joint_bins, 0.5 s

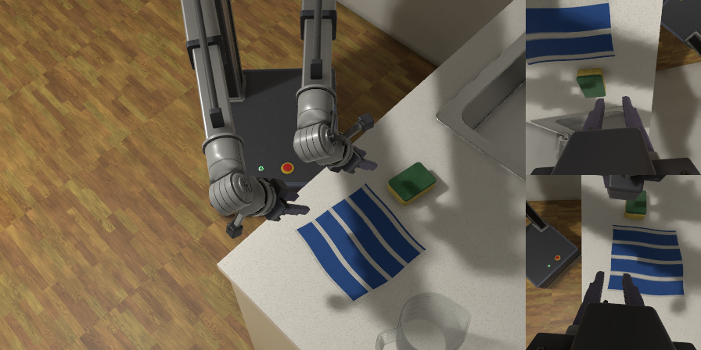R joints -12 204 204 33 -104 -110, 761 107 1050, -34 47 -81, 81 58 0, 27. L joints -2 129 159 -29 -111 -58, 658 253 1050, -34 47 -81, -81 -58 0, 27. Torso joints 755. Camera 1328 132 2144, -50 -8 -86, -3 100 -8

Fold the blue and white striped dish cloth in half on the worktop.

128 128 128 128 128 128 87 128 128 128 128 128 128 85 88
